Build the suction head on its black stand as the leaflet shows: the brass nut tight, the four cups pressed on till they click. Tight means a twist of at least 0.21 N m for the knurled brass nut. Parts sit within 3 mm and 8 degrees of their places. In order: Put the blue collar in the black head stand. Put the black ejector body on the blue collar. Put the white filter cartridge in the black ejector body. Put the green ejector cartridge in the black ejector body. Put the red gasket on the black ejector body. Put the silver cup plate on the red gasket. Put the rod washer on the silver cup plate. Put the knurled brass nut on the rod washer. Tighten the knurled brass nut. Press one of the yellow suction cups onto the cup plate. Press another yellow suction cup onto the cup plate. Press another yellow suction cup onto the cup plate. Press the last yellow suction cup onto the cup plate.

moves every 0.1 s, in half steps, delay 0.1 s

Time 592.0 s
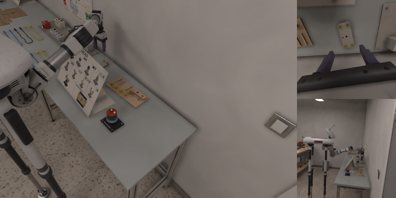C545 R437696563500600500421500561072e434625473

Re466470507
R501498502
hold
hold
hold
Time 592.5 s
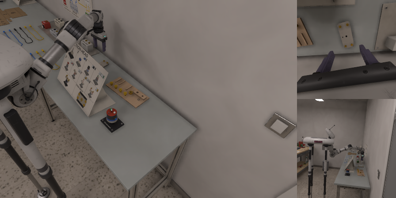C545 R437696563500600500421500562072e428619475

R499530498
R499562498e525536503
R502586499e539558502
R503590501e542572503
R500584500e535570501
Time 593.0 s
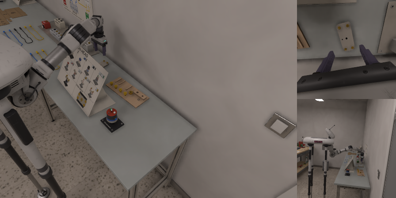C545 R437709563500600500421500561072e434630475

R500572500e526562501
R500542500e515536500
R500516500
hold
hold
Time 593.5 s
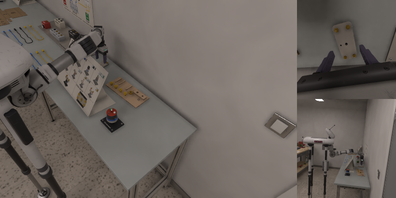C545 R437721563500600500421500562072e438638476

R496514495500498500500
R493530492500496500500
R493542494
R497544499
R500538500
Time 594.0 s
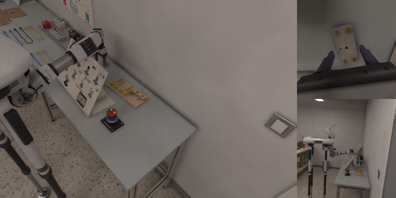C545 R436726562500600500420500560072e439640475

R500528500
R500512500
hold
hold
hold
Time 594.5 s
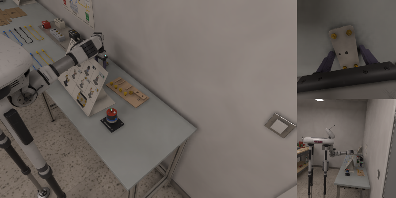C545 R436732562500600500420500560072e439643476

R500500500501500502460
R500500500501500502460
R500500500500500500460
hold
R500500500500500500460
R500500500500500500490
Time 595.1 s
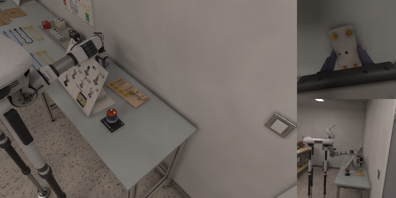C545 R436732562500600500420500560058e439644476

R503484501500500500490
R510456505500500500490
R520424503502504499500
R527402492502508499500
R531394475500512500500e520448464
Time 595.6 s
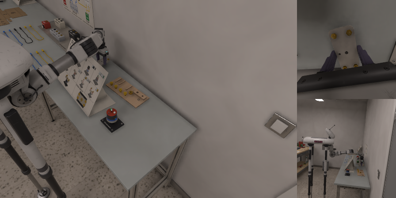C545 R439722562500600501421500562058e439640475

R532396462498518501500e528452452
R531402449498522501500e539464442
R530408439500526500500e546472432
R529414431500528500500e551482426
R526416425498530501500e549492423
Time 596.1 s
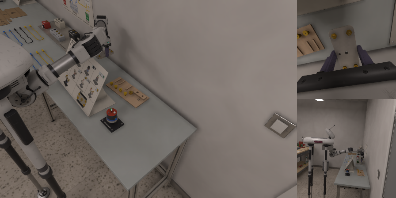C545 R447694548501600501436500577058e450628457

R527420421498534501500e546498422
R525426417498536501500e542500421
R526430414500536500500e535492420
R525432411500538500500
R524436409499540503500e520480415
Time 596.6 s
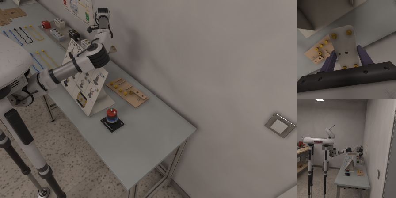C545 R453676528501600501460500591058e459626440

R523440407499540503500e519490417
R523446405498540501500
R523450405498540501500
R522454403500540500500
R521458401500540500500
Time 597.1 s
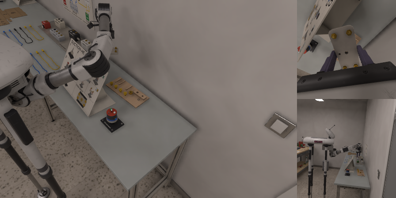C545 R460661501501600501498499600058e462619412

R521464399498538501500
R521468395499538503500e498510408
R522474392501540502500e497520405
R525482389500540500500e492524402
R522492388498538501500e483518401
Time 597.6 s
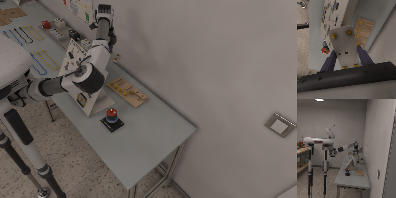C545 R465653477501600501529499596058e460619392

R521504389498536501500
R521518389498534501500
R520534393501532502500
R519552402501530502500
R517568412500528500500
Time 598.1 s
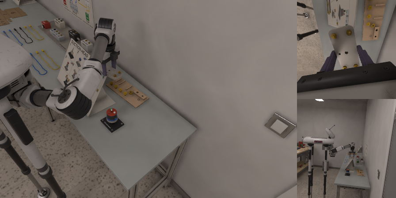C545 R470660446501600501559499581058e451627362

R512582427498524501500
R509594441498522501500
R508602456500516500500
R507606469500510500500
R503602480500506500500e489544477
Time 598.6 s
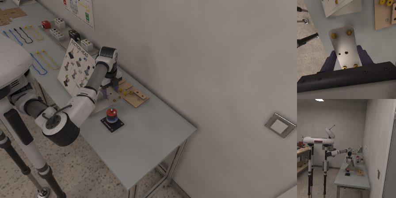C545 R473685432500600500572500569058e444641347

R500592489
R500566494
R499530498
hold
hold
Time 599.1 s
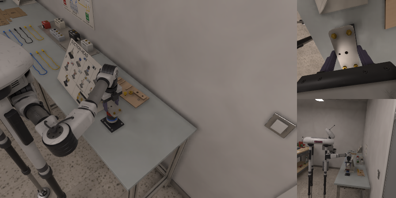C545 R473699430501600500573500568058e443647345

hold
R501506502
R501512502
R501518502
R500518500
R500518500
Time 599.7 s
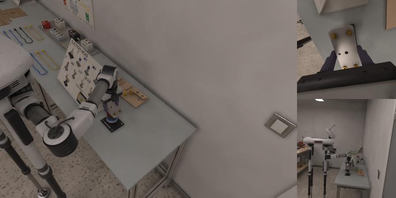C545 R473701431500600500573500568058e444648345

R500518500
R500518500
R500518500
R500510500
hold
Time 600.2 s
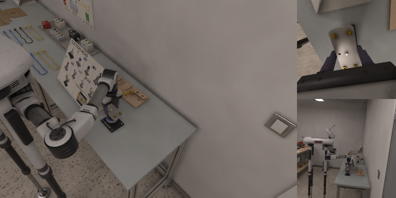C545 R473707431501600500573500568058e444651345

hold
R500500500500500500514
hold
hold
hold
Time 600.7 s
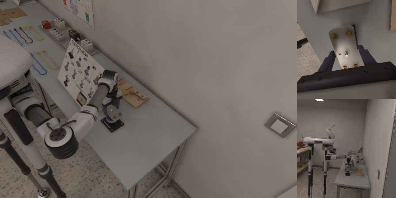C545 R473707431501600500573500568072e444651345

hold
hold
R500476500
R500448500500500500460
R503424503500504500460
R508414510500512500460
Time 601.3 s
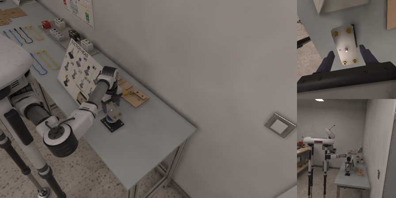C545 R473700431501600500573500568072e444648345

R520412529500526500500
R534422547500540500460
R547450565500550500472
R558482576500556500500
R560512582500562500500
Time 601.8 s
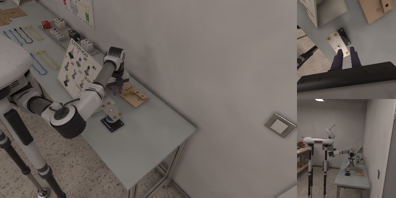C545 R483682444500600500593500537021e452634360

R559532580499566498500
R557548574499568498500
R556556570501568497500
R552564567501568497500
R549572565501566497500
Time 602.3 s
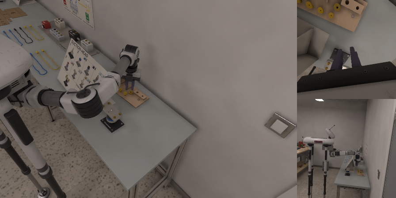C545 R498694463500600499597500477021e463635380

R545578560501560497500
R541584555502552499500
R536590548502542499500
R531592540499532498500
R521584526499518498500
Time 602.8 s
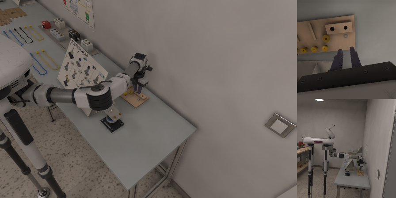C545 R508715476499600499578500438021e469646396

R512570515
R504542505
hold
R499502498
hold
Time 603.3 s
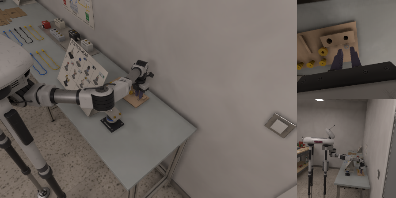C545 R509724479500600500577500436021e470651399

hold
hold
R503518501502502499500
R503534501
R503536501
R500524500
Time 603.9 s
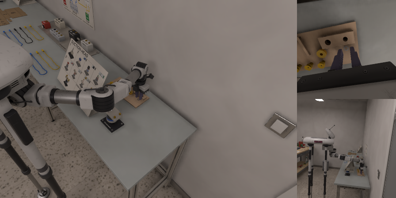C545 R510728478500600500576500435021e470653399

R500512500
hold
hold
R500502500500500500490
hold
hold
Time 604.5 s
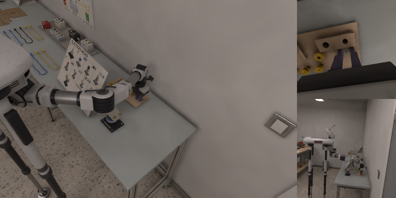C545 R510731479500600500576500435021e470654399

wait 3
R500502500500500500495
R500502500500500500504
hold
hold
R500474500
R499444498
R499412496500502500500
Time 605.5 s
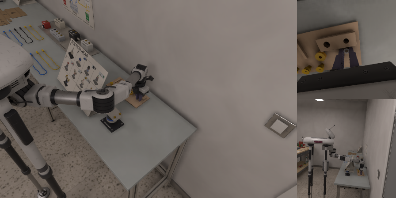C545 R510727479500600501576500435015e470651398

R492398490501504502500
R487390484500504500500
R482392475500504500500
R474398467500506500500
R468404457499508503500e480454454
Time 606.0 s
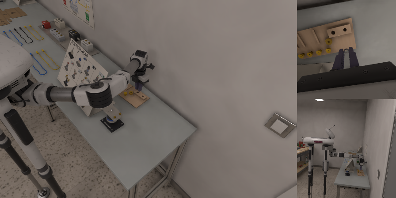C545 R507703475501600501574500433015e467640393

R459412445499508503500
R454422437501508502500
R445438427500508500500
R441452420499508503500
R436472414499508503500
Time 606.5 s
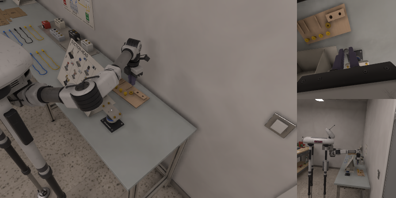C545 R494680458501600501569500428015e457626373

R433492412499508503500e453510409
R433518412499506503500e457538407
R440540418499506503500e457546414
R451566431
R462584446500504500500
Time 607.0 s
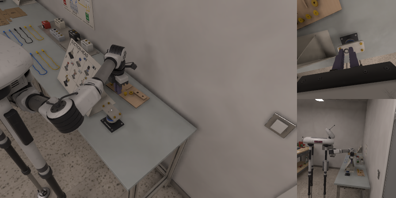C545 R479682439500600501565500424015e447631354

R474586467
R487572484
R495544493
hold
hold
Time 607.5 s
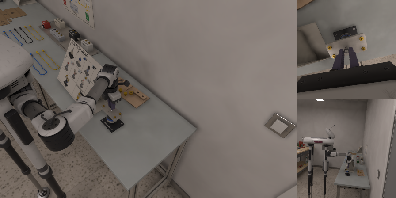C545 R473700431500600501563501423015e442640345

hold
hold
R498506501
R497512499
R497516499
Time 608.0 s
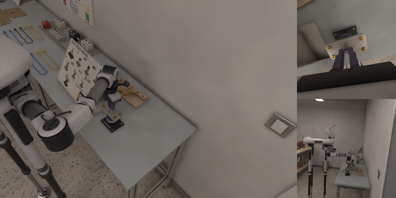C545 R473701431500600501563500423015e442640345

R500516500
R500518500
R500516500
R500510500
hold
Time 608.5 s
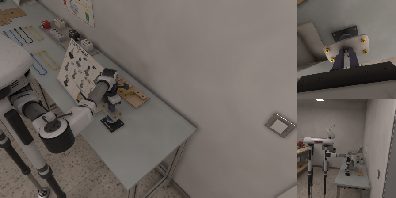C545 R473705431500600501563501423015e442642345

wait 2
R500500500500500500510
hold
R502500499
R503500497
hold
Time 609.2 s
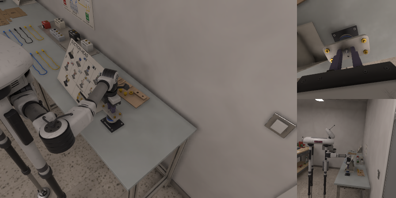C545 R473705430500600501563501423025e442642345

R501500497500500500493
R498500501
R496500506
R494500507
hold
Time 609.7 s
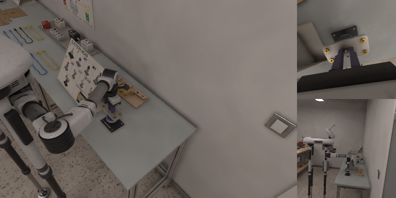C545 R473705431500600501563501423018e442642345

hold
R502500499
hold
hold
hold
R500472500
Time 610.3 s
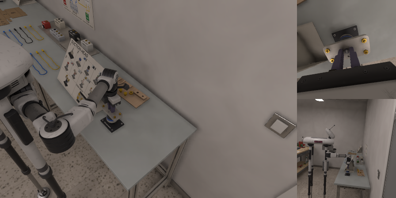C545 R473705431500600501564500423018e442642345

R500442500500500500520
R502412506
R506398515
R513396533500502500500
R519408553
